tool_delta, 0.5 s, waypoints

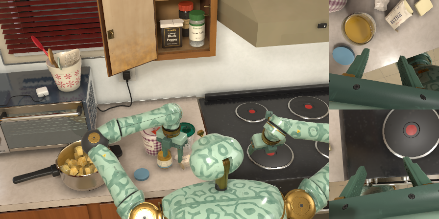R 323 1045 1161, -10 88 46, 98 0 20, 73. L -15 1076 1173, 0 100 0, 85 0 -52, 56. Camera 1175, -3 59 81, 100 4 0

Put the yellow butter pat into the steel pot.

R500500500 L591564529500500566492
